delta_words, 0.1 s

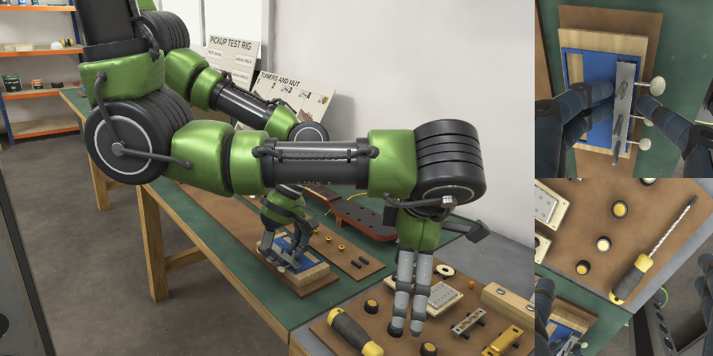R 209 376 443, 0 100 0, -25 0 -97, 126, tips 0 -75 146, 12 74 147, -12 74 147. L 48 455 627, 11 99 11, -81 16 -56, 21, tips 0 20 145, 12 -18 147, -12 -18 147. Base. Camera 505, 1 42 91, 100 -2 0

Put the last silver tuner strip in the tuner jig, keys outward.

R right 0t500500500i500500500m500500500 L up 2 open 2t500501500i500499500m500499500 B500500500
